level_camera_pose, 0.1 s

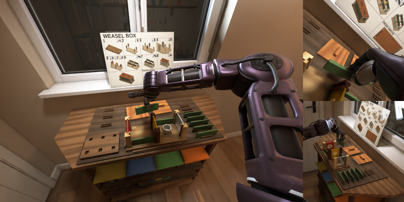R -22 334 412, 0 100 0, -16 0 99, 3, tips 11 29 105, 20 43 106, 5 47 105, -8 35 50, -18 34 45. Base. Head -12 36. Camera 510, 0 59 81, 100 0 0
R494583353500600500484500599003t500500500i500500500m500500500r500500500l500500500 B500500500 E500500

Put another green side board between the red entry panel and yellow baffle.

R486584349500600500484500599000t504509498i500499499m500498500
